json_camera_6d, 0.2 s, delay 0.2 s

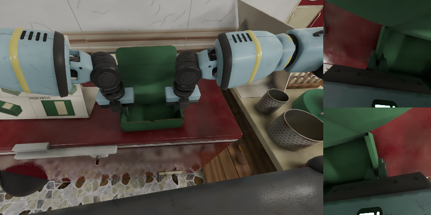R 70 10 499, 0 55 84, 100 -8 5, 9. L -149 22 482, -2 56 83, 100 -7 7, 9. Base. Head -8 52. Camera 431, 0 -62 -79
{"right": {"position": [0.070, 0.010, 0.499], "rotation": [-0.092, -0.834, 0.543, 0.996, -0.079, 0.048], "gripper": 0.009}, "left": {"position": [-0.149, 0.022, 0.482], "rotation": [-0.093, -0.827, 0.555, 0.996, -0.067, 0.067], "gripper": 0.009}, "base": [0.000, 0.000, 0.000], "head": [-0.142, 0.909]}

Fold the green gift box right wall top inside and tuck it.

{"right": {"position": [0.071, 0.016, 0.508], "rotation": [-0.093, -0.833, 0.546, 0.996, -0.086, 0.039], "gripper": 0.006}, "left": {"position": [-0.150, 0.026, 0.485], "rotation": [-0.092, -0.824, 0.560, 0.996, -0.063, 0.071], "gripper": 0.005}, "base": [0.000, 0.000, 0.000], "head": [-0.142, 0.908]}
